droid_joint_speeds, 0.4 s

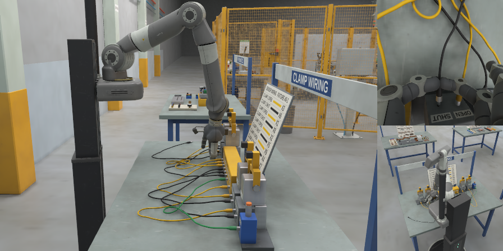R joints 27 57 8 113 19 22 -134, 482 -83 892, -1 27 -96, 13 96 26, 0, tips 0 -12 158, 30 95 176, 0 8 160, -30 96 176. Torso joints 972. Base. Camera 60 -1640 1409, 19 96 -22, 98 -19 0

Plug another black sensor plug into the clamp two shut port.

[-0.01, 0.02, -0.01, -0.05, -0.02, 0.04, 0.01, 1.00, 0.000, 0.000, 0.000, 0.000, 0.000, 0.000, 0.000, 0.000, 0.000, 0.000, 0.000, 0.000, 0.000, 0.000, 0.000, 0.000]
